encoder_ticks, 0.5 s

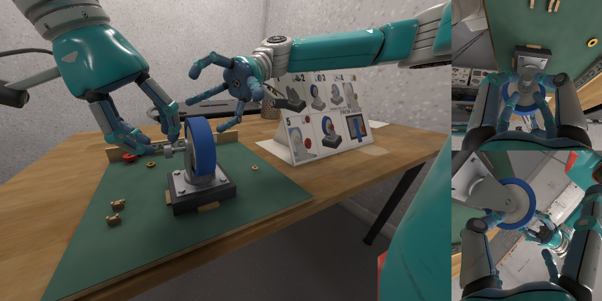R joints 32 82 -34 117 -32 54 111, 369 -220 189, -4 92 -38, 14 38 91, 86, tips 0 -51 123, 97 0 108, 0 48 123, -93 0 112. L joints 97 19 -76 92 -84 65 127, 371 -122 149, -6 -36 -93, 81 53 -26, 36, tips 0 24 123, 25 0 123, 0 -25 123, -24 0 123. Torso joints 356. Base. Head -41 26. Camera 147 -61 227, 68 -60 -43, -66 -75 0
2410,2987,1663,3377,1681,2666,3307,86,0,-51,123,97,0,108,0,48,123,-93,0,112,3155,2263,1183,3095,1097,2792,3496,36,0,24,123,25,0,123,0,-25,123,-24,0,123,356,0,0,2048,1578,2341

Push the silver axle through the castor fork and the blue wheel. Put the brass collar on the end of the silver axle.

2659,2892,1570,3285,1510,2837,3370,52,0,-38,117,96,0,108,0,25,111,-96,0,108,3009,2324,1246,3109,1169,2695,3445,36,0,24,123,25,0,123,0,-25,123,-24,0,123,356,0,0,2048,1578,2341
